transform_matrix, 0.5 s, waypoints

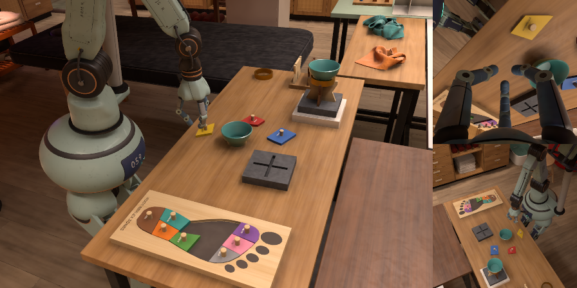R 268 77 953, 1 -1 -100, 96 27 0, 28, tips 0 -22 147, 19 11 146, -19 11 146. Base. Camera 661 -844 1570, -28 77 -58, 95 30 -7
matrix: -0.274 0.962 0.005 0.268 0.962 0.274 -0.013 0.077 -0.014 0.002 -1.000 0.953; gripper: 0.028; thumb: 0.000 -0.022 0.147; index: 0.019 0.011 0.146; middle: -0.019 0.011 0.146
base: 0.000 0.000 0.000

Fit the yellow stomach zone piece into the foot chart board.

matrix: -0.277 0.961 0.002 0.259 0.961 0.277 -0.002 0.157 -0.003 0.001 -1.000 0.933; thumb: 0.000 -0.021 0.146; index: 0.020 0.011 0.146; middle: -0.020 0.011 0.147
